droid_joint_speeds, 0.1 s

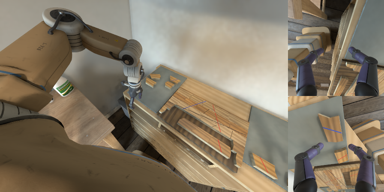R joints 100 71 -126 65 -62 22 -62, 342 -595 85, 8 13 -99, -86 51 0, 68, tips 0 -42 146, 0 42 146. L joints 103 28 -114 106 -69 6 -13, 372 220 127, -1 0 -100, 100 0 -1, 68, tips 0 43 146, 0 -42 146. Torso joints 601. Base. Camera 85 31 605, 57 28 -78, 43 -90 0

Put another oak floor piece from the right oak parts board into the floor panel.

[-0.28, -0.41, -0.15, -1.09, -0.12, 0.77, -1.22, 0.46, 0.000, 0.000, 0.000, 0.000, 0.000, 0.000, 0.02, 0.01, 0.01, 0.01, -0.01, 0.01, 0.01, 0.46, 0.000, 0.000, 0.000, 0.000, 0.000, 0.000, -0.006, 0.000, 0.000, 0.00]
